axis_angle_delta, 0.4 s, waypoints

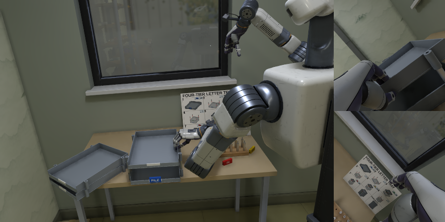R 608 -47 553, 0 0 -100, 100 0 0, 96, tips 15 -12 123, 21 106 124, 4 106 125, -13 107 122, -28 104 102. L 598 274 107, 22 51 -83, -32 -77 -56, 1, tips 15 -37 124, 20 -55 125, 4 -52 125, -13 -51 122, -27 -59 109. Base. Camera -529 611 761, 90 -24 -36, -28 -96 -8

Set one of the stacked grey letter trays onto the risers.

right position: 0.0 0.0 0.0
left position: 0.0 0.0 0.0; rotation: 0.97 0.23 0.02 0.8; gripper: 1.7; thumb: 0.0 0.8 0.0; index: 0.0 -0.9 0.0; middle: 0.0 -1.2 0.0; ring: 0.0 -1.1 0.0; little: 0.0 -0.7 0.0
base: 0.0 0.0 0.0
